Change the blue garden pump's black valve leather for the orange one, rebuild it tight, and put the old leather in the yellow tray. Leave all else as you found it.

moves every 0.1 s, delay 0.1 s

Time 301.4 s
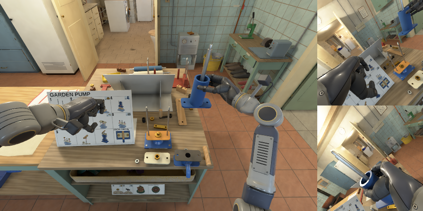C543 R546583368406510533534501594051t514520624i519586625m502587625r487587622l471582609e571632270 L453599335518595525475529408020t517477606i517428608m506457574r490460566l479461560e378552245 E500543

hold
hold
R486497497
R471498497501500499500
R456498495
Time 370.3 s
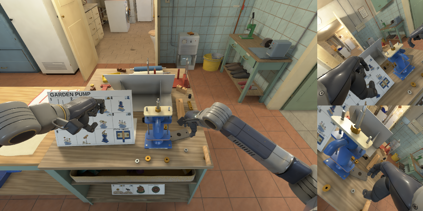C543 R540640355498600499481501598043t515519624i524576625m506576625r490540566l479539559e606605281 L453599336518595525475529408020t517477606i517428608m506457574r490460566l479461560e378552245 E500543

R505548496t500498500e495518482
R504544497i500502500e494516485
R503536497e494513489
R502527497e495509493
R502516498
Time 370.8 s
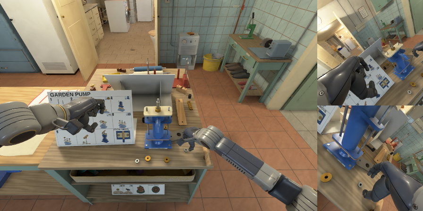C542 R542665353500600500480500598046t515516624i524577625m506577626r490540566l479539559e604615272 L453599336518595525475529408020t517477606i517428608m506457574r490460566l479461560e378552246 E500543

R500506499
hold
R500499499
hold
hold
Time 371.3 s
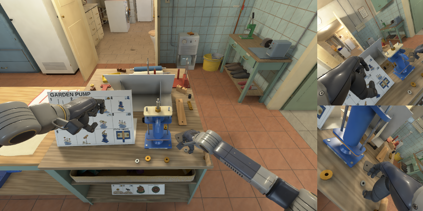C542 R542670353500600500480500598046t515516624i524577625m506577626r490540566l479539559e603616271 L453599336518595525475529408020t517477606i517428608m506457574r490460566l479461560e378552246 E500543

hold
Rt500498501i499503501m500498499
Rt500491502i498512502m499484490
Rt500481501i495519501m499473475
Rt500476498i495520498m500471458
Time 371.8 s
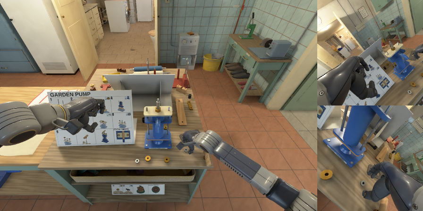C542 R542670353500600500480500598049t515513625i523581627m506572623r490540566l479539559e603616271 L453599336518595525475529408020t517477606i517428608m506457574r490460566l479461560e378552246 E500543

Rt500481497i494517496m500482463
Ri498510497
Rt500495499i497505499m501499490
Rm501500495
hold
